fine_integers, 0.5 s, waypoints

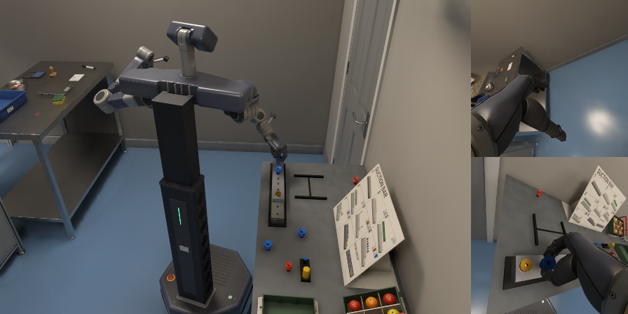R 305 -310 949, 3 -2 -100, -28 -96 1, 23, tips 14 26 124, 24 64 126, 6 65 125, -10 43 56, -22 42 51. L 426 451 1184, 0 -1 -100, -82 -57 0, 96, tips 15 12 123, 21 -106 124, 4 -106 125, -13 -107 122, -28 -104 102. Base. Camera -1230 -694 2023, 77 31 -56, 36 -93 -2
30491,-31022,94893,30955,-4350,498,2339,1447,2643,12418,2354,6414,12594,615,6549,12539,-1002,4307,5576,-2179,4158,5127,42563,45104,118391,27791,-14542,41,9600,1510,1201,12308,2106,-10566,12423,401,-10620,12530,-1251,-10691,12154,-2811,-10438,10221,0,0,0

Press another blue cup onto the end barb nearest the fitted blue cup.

30462,-31080,94325,30956,-4345,492,850,1545,4361,11969,2257,5564,12315,609,5750,12234,-1015,4338,5557,-2138,4157,5124,42567,45096,118392,27787,-14540,36,9600,1510,1201,12308,2106,-10566,12423,400,-10620,12530,-1251,-10691,12154,-2811,-10438,10221,0,0,-2
